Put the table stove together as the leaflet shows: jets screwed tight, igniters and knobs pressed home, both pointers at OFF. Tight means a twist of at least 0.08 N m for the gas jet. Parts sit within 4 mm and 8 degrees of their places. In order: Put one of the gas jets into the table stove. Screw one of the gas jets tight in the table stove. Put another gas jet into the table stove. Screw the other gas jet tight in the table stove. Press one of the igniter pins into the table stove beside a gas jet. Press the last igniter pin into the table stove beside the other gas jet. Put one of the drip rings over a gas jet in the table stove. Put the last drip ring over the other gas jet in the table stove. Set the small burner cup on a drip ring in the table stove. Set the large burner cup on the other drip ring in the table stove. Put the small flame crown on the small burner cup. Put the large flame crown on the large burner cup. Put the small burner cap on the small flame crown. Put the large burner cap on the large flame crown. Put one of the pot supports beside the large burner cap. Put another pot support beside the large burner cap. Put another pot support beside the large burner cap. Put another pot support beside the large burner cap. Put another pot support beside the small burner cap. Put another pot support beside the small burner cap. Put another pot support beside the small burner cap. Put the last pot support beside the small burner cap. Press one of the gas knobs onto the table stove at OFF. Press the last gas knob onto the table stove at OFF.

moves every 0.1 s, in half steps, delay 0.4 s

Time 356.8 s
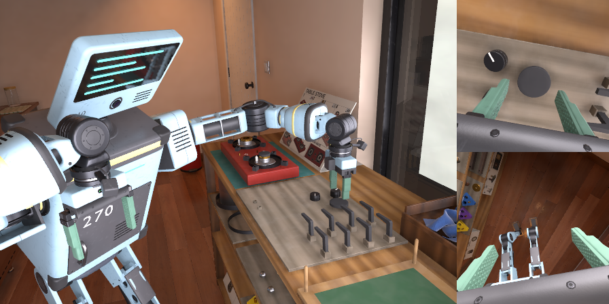C519 R433593401500600500439500421110e378559351 L579630504500600500518500402069e520574554

L500508500
L501518497
L501524497e502498495
L502522499
L500518500
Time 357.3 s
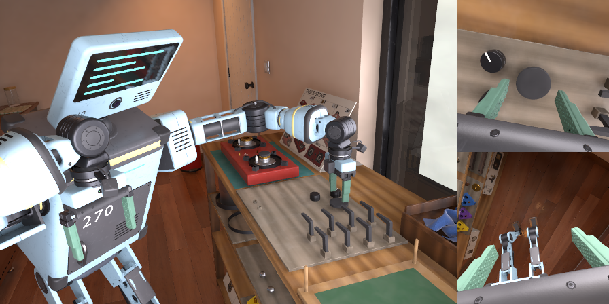C519 R433593401500600500439500421110e378559351 L579631504501600500518499402069e520574555

L498514501e500496500
L498512501
L500506500
L500506500
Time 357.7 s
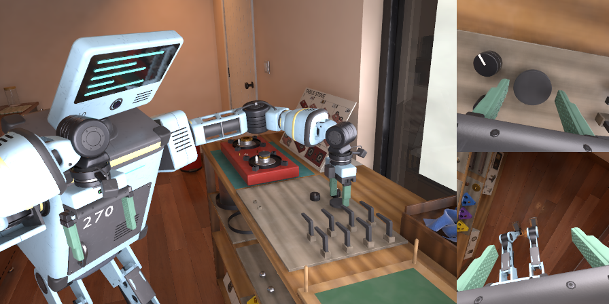C519 R433593401500600500439500421110e379560351 L579636504501600500518499402069e521575554

hold
hold
hold
L500498500500500500460
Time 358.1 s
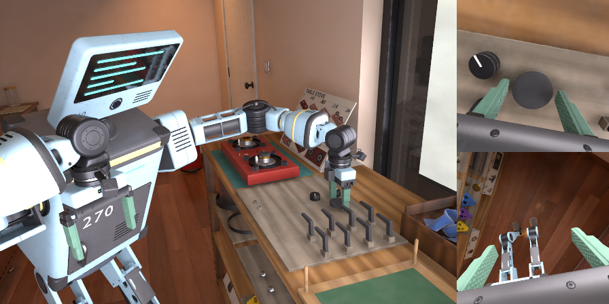C519 R433593401500600500439500421110e379560351 L579638504501600500518499402069e521574554

L500500500500500500460
L500500500500500500460
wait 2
L500500500500500500460
L500500500500500500490
L500500500500500500490
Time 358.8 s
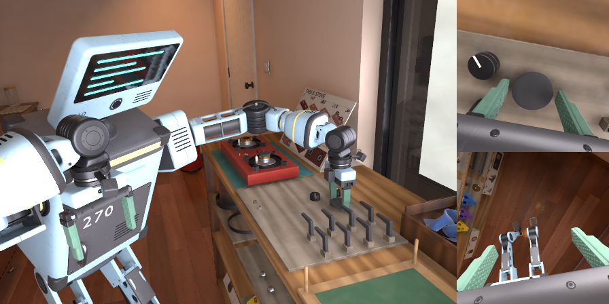C519 R433593401500600500439500421110e378560351 L579638504500600500518499402069e521574554

L500500500500500500490
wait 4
L500486500
L502468499
L500442500
L498422501
L498410501
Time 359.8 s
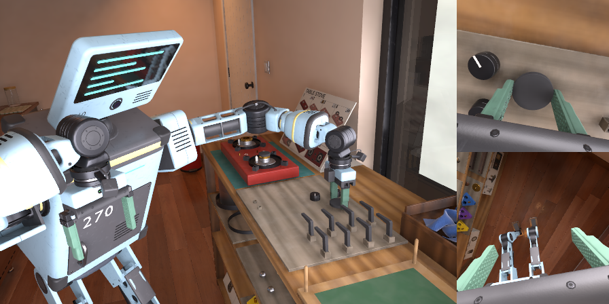C519 R433593401500600500439500421110e378560351 L579638504500600500518500402057e521574554

L497408503
L488416519
L477432542
L467460567
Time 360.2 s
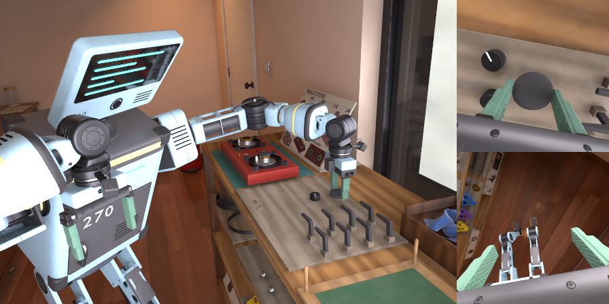C519 R433593401500600500439500421110e378560351 L579625504501600499518499402057e520569554

L459482582
L455494588e464530583
L456496586
L456496586
